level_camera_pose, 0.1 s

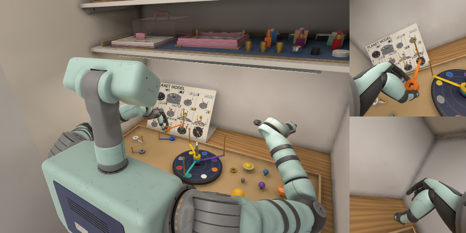R 439 536 776, 23 85 47, 87 -40 29, 35, tips 13 6 104, 13 71 105, 5 37 62. L -72 538 887, 34 94 -8, -21 0 -98, 17, tips 14 -19 104, 13 -58 105, 5 -38 52. Base. Camera 737, -3 48 88, 100 6 0
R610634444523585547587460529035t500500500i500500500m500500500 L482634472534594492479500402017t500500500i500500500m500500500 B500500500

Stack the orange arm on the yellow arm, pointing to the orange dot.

Rt500499500i500501500 L486631470534593488467500406002t504465485i506535483
